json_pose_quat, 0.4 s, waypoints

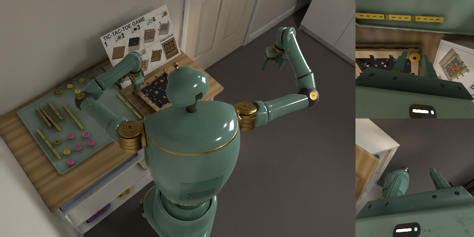R 405 -509 204, 0 0 -100, -17 -99 0, 75. L 512 170 63, 0 0 -100, 95 32 0, 39. Base. Camera -499 257 1386, 50 -17 -85, -23 -97 5
{"right": {"position": [0.405, -0.509, 0.204], "rotation": [0.000, 0.996, -0.085, 0.002], "gripper": 0.075}, "left": {"position": [0.512, 0.170, 0.063], "rotation": [0.000, -0.584, -0.812, 0.002], "gripper": 0.039}, "base": [0.000, 0.000, 0.000]}

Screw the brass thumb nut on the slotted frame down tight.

{"left": {"position": [0.513, 0.170, 0.063], "rotation": [0.001, -0.361, -0.933, 0.002]}}
